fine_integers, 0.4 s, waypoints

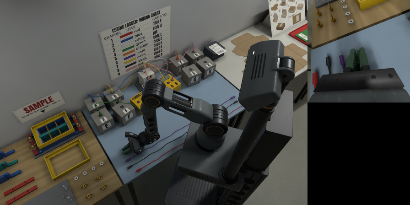R 487 154 23, 67 55 -50, 63 -77 0, 10. Base. Camera 79 667 1242, 24 -57 -78, -94 -34 -4
48661,15406,2333,-23176,-8279,-13413,1022,0,0,0

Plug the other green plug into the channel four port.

48885,16140,18128,-20999,-12037,-13238,2,25,-2,-3
